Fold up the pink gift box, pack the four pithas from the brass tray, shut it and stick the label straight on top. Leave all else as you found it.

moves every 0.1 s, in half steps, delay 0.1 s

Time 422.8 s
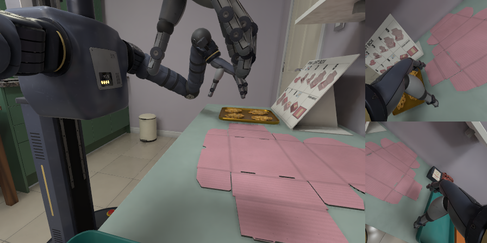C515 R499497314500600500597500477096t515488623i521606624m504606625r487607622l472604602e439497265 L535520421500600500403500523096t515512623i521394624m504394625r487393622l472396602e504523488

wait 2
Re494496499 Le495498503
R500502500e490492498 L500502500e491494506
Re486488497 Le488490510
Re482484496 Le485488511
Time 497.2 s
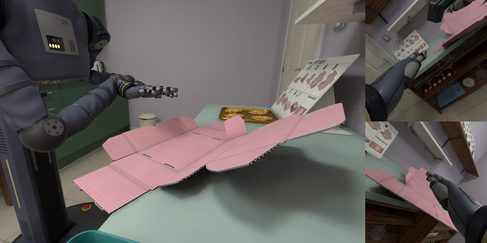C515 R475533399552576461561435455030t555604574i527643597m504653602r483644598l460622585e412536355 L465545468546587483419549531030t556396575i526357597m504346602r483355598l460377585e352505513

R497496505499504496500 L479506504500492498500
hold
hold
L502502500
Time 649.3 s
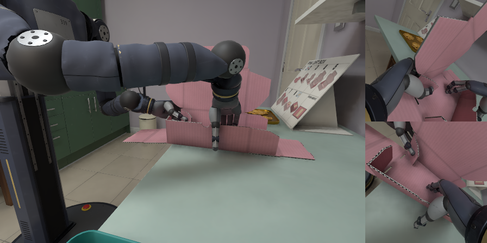C515 R519545368498599487526513596096t515488623i521604625m504607625r487607622l472605602e444497325 L500539406575534444440500420035t515478624i521429625m504428625r488427622l472426609e403544475

hold
hold
hold
Li500501499
hold
hold
Rm496510499 Li500501500
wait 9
Lt500499500
Li500501501
Rm496510500
hold
hold
hold
Rm497511499 Li500501499
hold
Rm497511498
hold
hold
Lt501499500
hold
hold
hold
L489502504500502500500t500509500i500492500m500492500r500492500l500492500
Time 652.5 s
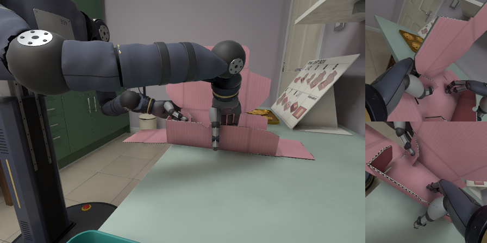C515 R519545368498599487526513596096t515488623i521604625m504606625r487607622l472605602e444497325 L500539406575534444440500420036t515478624i521428625m504428625r488427622l472426609e403544475

Rm496511498 L472502508500506500500t500510500i500491500
L454504517500512502500t500510500i500491500m500493500l500493500e471488553
L443504527500516502500t500504500i500497500
L446502536500522500500t500500499
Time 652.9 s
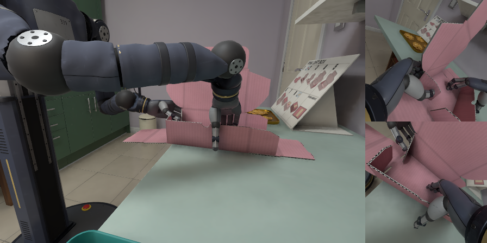C515 R519545368498599487526513596096t515488623i521604625m504607625r487607622l472605602e444497325 L494539408572534440436500423053t515487625i521419625m504421625r488420622l472418609e399543481

L454500537502526498500t500498500i500501500
Rm496510499 L467500532507528497500i500501500e496456597
L481504525511526494500
L489508522514526493500
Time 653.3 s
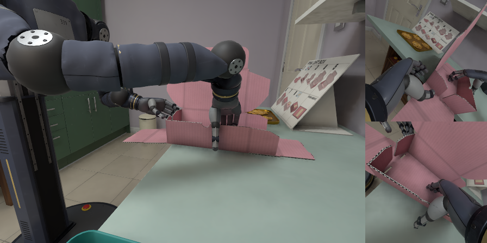C515 R519545368498599487526513596096t515488623i521604625m504607625r487607622l472605602e444497325 L482538415561535429423503436053t515487624i521419625m504420625r488420622l472417609e394535501

L492508521514526491500
L492506519514526491500
L492506519516526493500
L492506519516526493500e524446554
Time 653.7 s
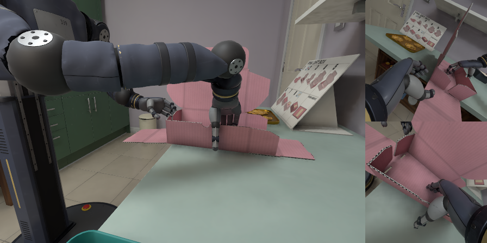C515 R519545368498599487526513596096t515488623i521604625m504607625r487607622l472605602e444497325 L478539419549539422413515453052t515487625i521419625m504420625r488420622l472417609e397525515

L492508517514526491500
Rm497510500 L492508517514524491500
L492506519516524493500
L492510517517518489500
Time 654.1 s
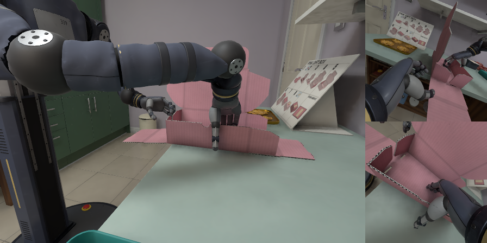C515 R519545368498599487526513596096t515488623i521604625m504606625r487607622l472605602e444497325 L475540423536546419407525472052t515487625i521419625m504420625r488420622l472417609e401514526

L493514513515510485500e495482513
L492520511516502481500
L492524511519498477500
Rm497511498 L492526511519496477500
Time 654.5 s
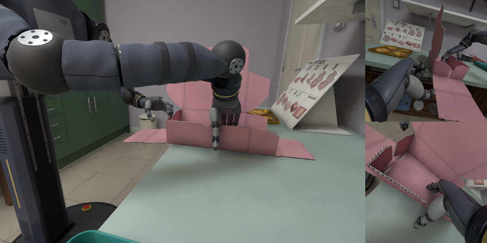C515 R519545368498599487526513596096t515488623i521604625m504606626r487607622l472605602e444497325 L472543426535552422409538485052t515487625i521419625m504420625r488420622l472417609e400509529

L494526509517494477500
L494528509517494477500
L492526509519494477500
L492526511519494477500
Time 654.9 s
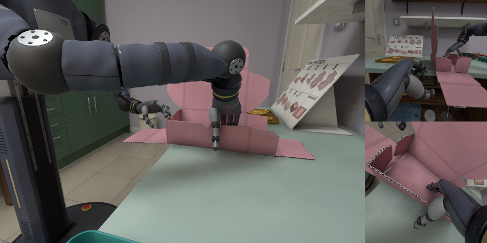C515 R519545368498599487526513596096t515488623i521604625m504607625r487607622l472605602e444497325 L470548429548554431418556488052t515487625i521419625m504420625r488420622l472417609e394513527

Rm496511499 L490528510517494477500
L490528508517494477500
L491530504517492477500
L494530501515490477500
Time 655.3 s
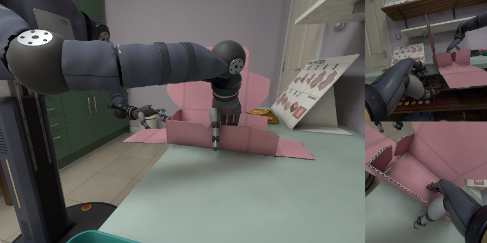C515 R519545368498599487526513596096t515488623i521604625m504607625r487607622l472605602e444497325 L468554431561553441431572493052t515487625i521419625m504420625r488420622l472417609e390515524

L493532496515488477500
L493532494515488477500
L493532494513488476500
L495532497513486476500
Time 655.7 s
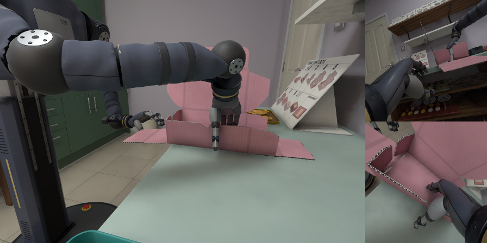C515 R519545368498599487526513596096t515488623i521604625m504607625r487607622l472605602e444497325 L465560431575547452446584497052t515487625i521419625m504420625r488420622l472417609e386522517

L495534497513486478500
L495534497513486478500
L495534495513488476500
Rm497510498 L494532491513488476500
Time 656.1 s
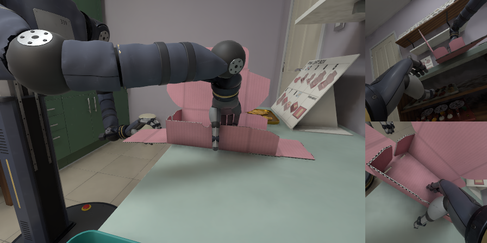C515 R519545368498599487526513596096t515488623i521604625m504607625r487607622l472605602e444497325 L464566431587536465462593501052t515487625i521419625m504420625r488420622l472417609e384529508

L493526484513488478500
L489518465509492487500
L487510446
L488504440
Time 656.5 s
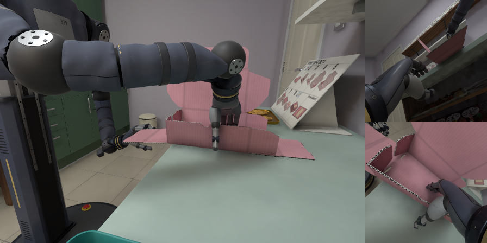C515 R519545368498599487526513596096t515488623i521604625m504607624r487607622l472605602e444497325 L461570427594524474477597506052t515487625i521419625m504420625r488420622l472417609e384535498

Rm497510500 L489500445
L492500458
L494500470
Rm498506500 L497500483
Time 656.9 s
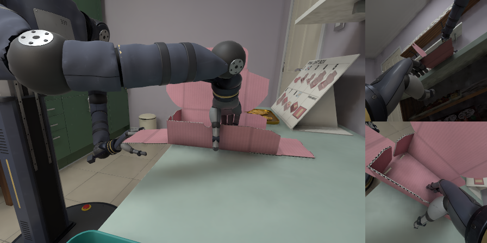C515 R519545369498599487526513596096t515488623i521604625m503610624r487607622l472605602e444497325 L458571416594524475477597506052t515487625i521419625m503420625r488420622l472417609e383538490

Rm499504500 Lm501500500
Rm500502501
Rm500501501
Rm500500501
Rm501500501 L504494499m502500500e490498500
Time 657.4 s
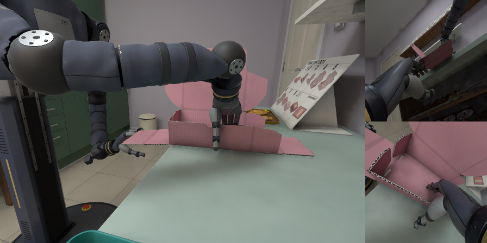C515 R519545369498599487527513596096t515488623i521604625m502611625r487607622l472605602e444497325 L457570414594524475477597506052t515487625i521419625m503420625r488420622l472417609e382538489

Rm501499502 L505484497
Rm501498502 L503472495502498502500
Rm502498502 L502464492502494502500
Rm502497502 L500460488502492502500
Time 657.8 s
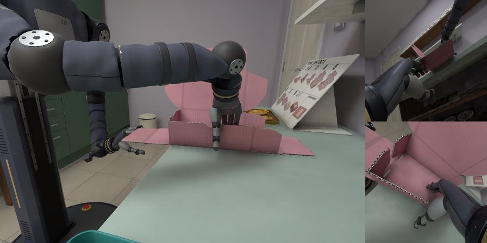C515 R519545369498599487527513595096t515488623i521604625m502610625r487607622l472605602e444497325 L457567413594524475477597506052t515487625i521419625m504420625r488420622l472417609e380538490

Rm502497502 L499460484501492504500
Rm502497502 L502460482
Rm502497502 L503460484501498504500
Rm502496502 L505458487m500499500
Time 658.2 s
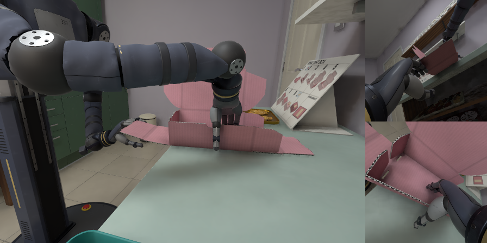C515 R519545369498599487527513595096t515488623i521604625m503609625r487607622l472605602e444497325 L457558410594526480474596505052t515487625i521419625m505420625r488420622l472417609e376537489

L505458487503500505500
L507460485e481496494
L513462486501500504500
Rm502497501 L515464485501500506500
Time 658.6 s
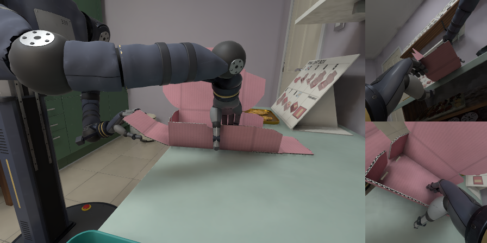C515 R520545369498599487527513595096t515488623i521604625m504607625r487607622l472605602e444497325 L457549407594529480471596506052t515487625i521419625m504420625r488420622l472417609e373536488

Rm502496501 L518464483501500506500
L518464481501500504500
L521464480501500504500
L524468481501500506500m499498501e502506480
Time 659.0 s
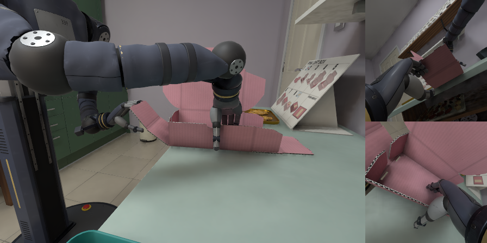C515 R520545369498599487527513595096t515488623i521604625m504607624r487607622l472605602e444497325 L460541404592533481467594507052t515487625i521419625m504420625r488420622l472417609e370536485

L528472483503500507500e515510485
Rm502496503 L530474484503502507500e523512488
L530476482501502506500m500499500e527514487
Rm502496503 L532480482501500506500e534514485
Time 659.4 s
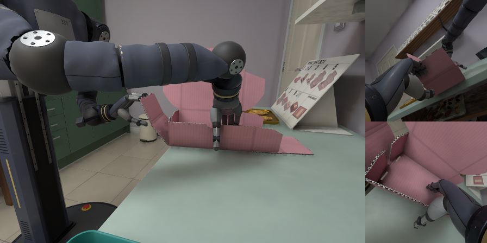C515 R520545369498599487527513595096t515488623i521604625m504607624r487607622l472605602e444497325 L465534400591538481463593508053t515487625i521419625m503419626r488420622l472417609e373538481

Rm502496503 L537484481501500506500e538516483
L539486479501500506500e541516482
Rm502495502 L541486480501500506500m501499500e544514483
L542490482501500506500e548512485
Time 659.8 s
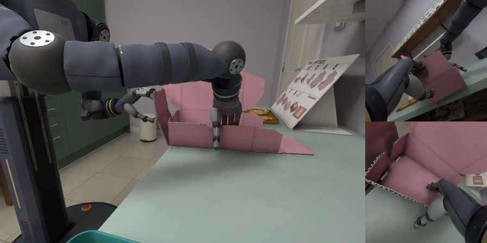C515 R520545369498599487527513595096t515488623i521604625m504607626r487607622l472605602e444497325 L472530396589542481459591508053t515487625i521419625m503419626r488420622l472417609e380541477

L542494482503500507500e552512486
L544500485503500507500e553510489
L546504487502500509500e555508493
L543508488503500513500e554504495
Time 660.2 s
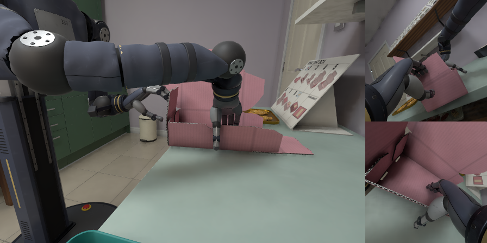C515 R520545369498599487527513595096t515488623i521604625m504607625r487607622l472605602e444497325 L481529392587546482455589509053t515487625i521419625m504419625r488420622l472417609e392544474

L539510490503500517500e552502494
L534510493504502521500m500499500e550500496
L527510495505502524500e547500498
L519508498504500521500e540498496
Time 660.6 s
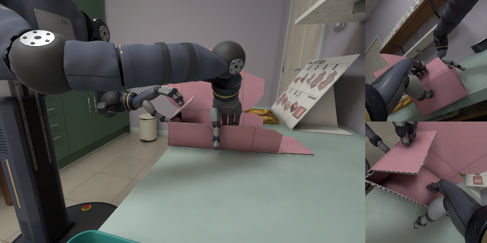C515 R520545369498599487527513595096t515488623i521604625m504607625r487607622l472605602e444497325 L488530390581556483445583511052t515487625i521419625m504420625r488420622l472417609e403544473

L513506497502500519500e529498496
L509506498503500515500m500499501e525496497
L507504497502500511500
Le514498501
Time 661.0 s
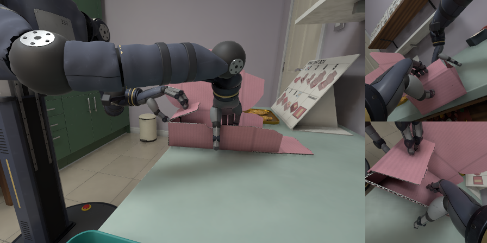C515 R520545369498599487527513595096t515488623i521604625m504607625r487607622l472605602e444497325 L490531390573566485435575513053t515487625i521419625m504419625r488420622l472417609e410544472

L504504499
hold
Rm502495502 Lm500501501
L504504499502500502500
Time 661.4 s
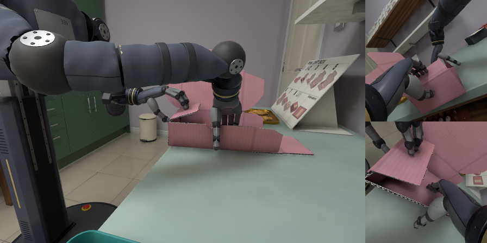C515 R520545369498599487527513595096t515488623i521604625m504607625r487607622l472605602e444497325 L490532390572568485434574514053t515487625i521419625m504418625r488420622l472417609e412543472

L506504499501498504500
L508504500500496508500
L508506502501494513500m500501500
L508508502503494515500
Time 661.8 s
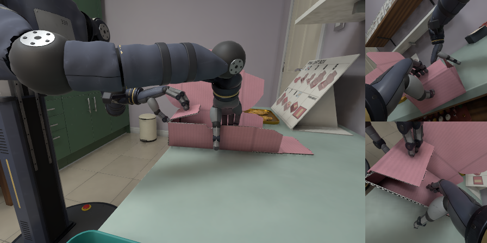C515 R520545369498599487527513595096t515488623i521604625m504607625r487607622l472605602e444497325 L491532390570570486431572513053t515487625i521419625m504419626r488420622l472417609e412544471

Rm503494502 L510508502503492515500e512500480
L510508502503492515500m499502499e520498482
L510510500503496517500m499503499e525498487
L510512500502498519500e526496491
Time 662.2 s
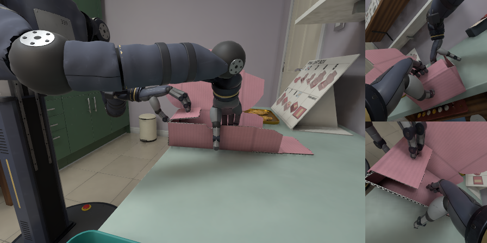C515 R520545369498599487527513595096t515488623i521604625m504607625r487607622l472605602e444497325 L491533390564577491424564511053t515487625i521419625m505418626r488420622l472417609e414544467

L510512500502500519500e528494493
L508510500501500515500e527494497
L508512500501500513500m500502501e524494501
Le522494502
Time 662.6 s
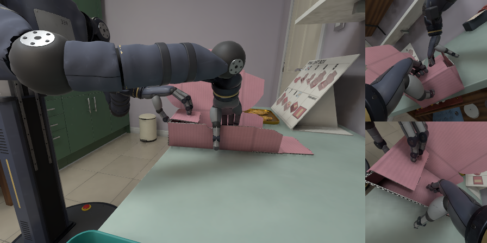C515 R520545369498599487527513595096t515488623i521604625m504607625r487607622l472605602e444498325 L492534390555583492417555511053t515487625i521419625m504419624r488420622l472417609e420543465

L506510499501500506500
Rm502494503
hold
Li500501500
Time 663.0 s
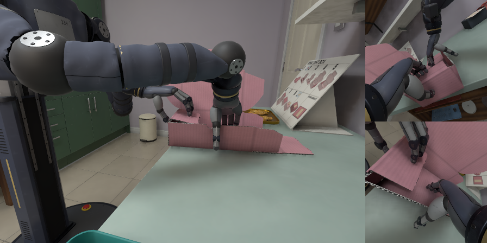C515 R520545369498599487527513595096t515488623i521604625m504607625r487607622l472605602e444498325 L492534390552585493415552512053t515487625i521419625m504419625r488420622l472417609e422542465

hold
L504510499501500506500t499500500
L506510499500500508500
L506512499501500513500e515494497
L506514499503500517500e523492497
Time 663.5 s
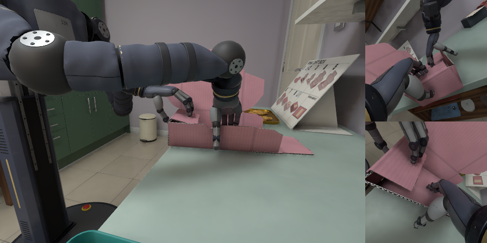C515 R520545369498599487527513595096t515488623i521604625m504606626r487607622l472605602e444498325 L492535390550587493414550512052t515487625i521420625m504419625r488420622l472417609e423542465

Rm503494502 L508516500502500519500e525492497
L508516500502500519500e526492495
L508516500502500519500m501503501
L506514499503500517500
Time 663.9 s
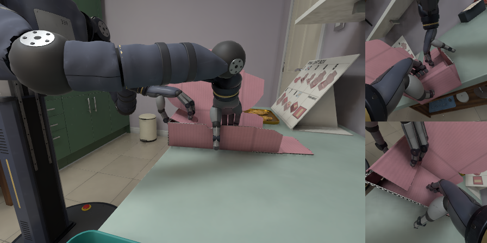C515 R520545369498599487527513595096t515488623i521604625m504606626r487607622l472605602e444497325 L492537390539592495409540512052t515487625i521420625m504420625r488420622l472417609e428540464

L504510499503500515500t501500500
Rm502494501 L504510499501500515500m500501500
L507510497500500512500
L504508499500500508500
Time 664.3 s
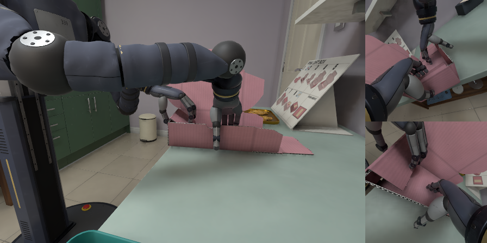C515 R520545369498599487527513595096t515488623i521604625m504606625r487607622l472605602e444497325 L493538390529596496405529513052t515487625i521420625m505420626r488420622l472417609e430540461

Rm502494502 Li500499500
L502506498
Rm502494503 Lm499501499
hold
Rt501506502 Li500501500
Rt503514502
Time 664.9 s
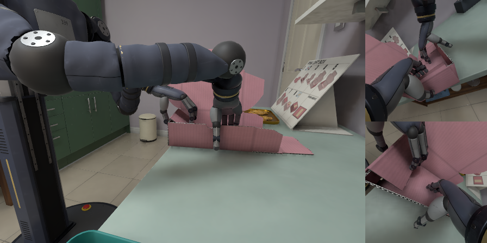C515 R520545369498599487527513595096t515488623i521604625m504606625r487607622l472605602e444497325 L493539390526596496404526513053t515487625i521419625m504419625r488420622l472417609e430539460

Rt504525503 Lm500502500
Rt505529501
Rt504526498
Rt503525495
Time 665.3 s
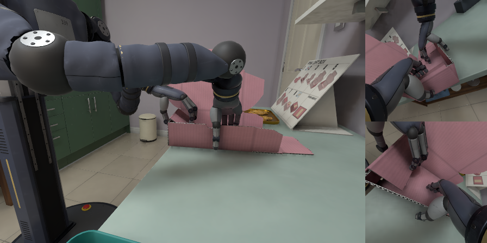C515 R520545369498599487527513595079t519511626i521604625m504607625r487607622l472605602e444497325 L493539390526596496404526513053t515487625i521419625m504419625r488420622l472417609e430539460

Rt503524491 Li500501500
Rt502518492
Rt501510496
Rt500499501 Lm501502501
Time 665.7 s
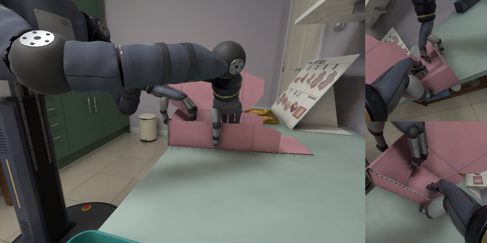C515 R520545369498599487527513595057t522534621i521604625m504608625r487607622l472605602e444497325 L493539390526596496404526513053t515487625i521419625m504420625r488420622l472417609e430539460

Rt498491505 Li500502500
Lm501501501
Rt498491502
Rt499496500 Li500501500m500501500
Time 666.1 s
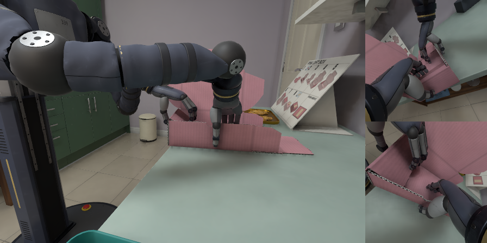C515 R520545369498599487527513595063t520527625i521604625m504607625r487607622l472605602e444498325 L493539390526596496404526513052t515487625i521420625m504420626r488420622l472417609e430539460

Rt499499499
hold
hold
Li500509501m499510501r499511500
Lr498514498
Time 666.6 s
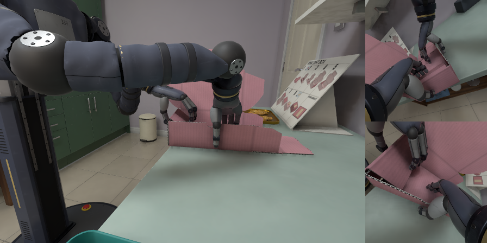C515 R520545369498599487527513595066t519525624i521604625m504607625r487607622l472605602e444497325 L493539390526596496404526513052t515487625i521420625m504420626r488420622l472417609e430539460

Lr499515497
L502504500t500497500i500503500m500504500r500515496
Lt500496500r501514495
Li501500500m500501500r501514495
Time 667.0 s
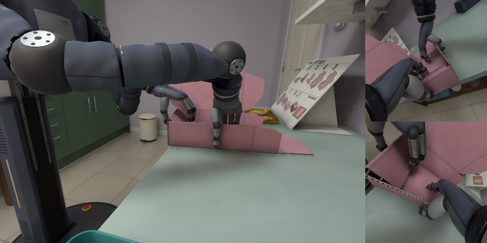C515 R520545369498599487527513595066t519525624i521604625m504606625r487607622l472605602e444497325 L493539390526596496404526513047t515488625i521427627m504427627r486431621l472417609e430539460

Lt500497500i500503500m500501500r501514495
Lm500502501r501514495
Lm500507500
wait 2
Li500502500
